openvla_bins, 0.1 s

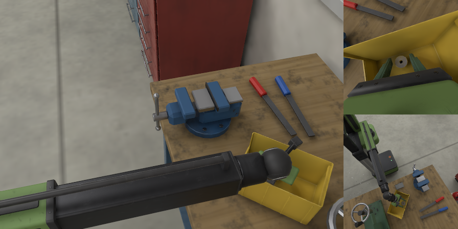R 317 169 988, 30 22 93, 83 41 -37, 58. Camera 1776, -1 -66 -75

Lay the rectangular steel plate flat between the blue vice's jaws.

129 122 121 140 134 122 134
